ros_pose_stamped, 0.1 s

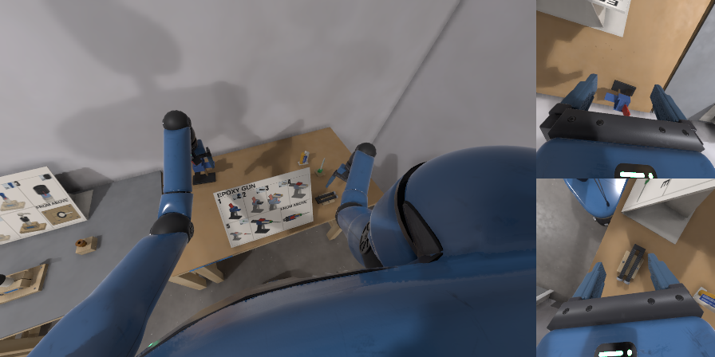R 409 -510 143, -10 38 -92, 83 54 13, 75. L 637 44 317, 0 0 -100, 0 100 0, 94. Base. Camera 96 -28 925, 52 -22 -82, -39 -92 0
right_pose: {position: {x: 0.4090, y: -0.5101, z: 0.1432}, orientation: {x: -0.459, y: -0.866, z: -0.148, w: 0.133}}
right_gripper: {position: 0.0750}
left_pose: {position: {x: 0.6366, y: 0.0441, z: 0.3168}, orientation: {x: -0.001, y: -1.000, z: 0.000, w: 0.000}}
left_gripper: {position: 0.0940}
base: {forward: 0.0000, left: 0.0000, turn_left: 0.000}

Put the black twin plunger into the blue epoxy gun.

right_pose: {position: {x: 0.4127, y: -0.5176, z: 0.1436}, orientation: {x: -0.507, y: -0.834, z: -0.162, w: 0.147}}
right_gripper: {position: 0.0700}
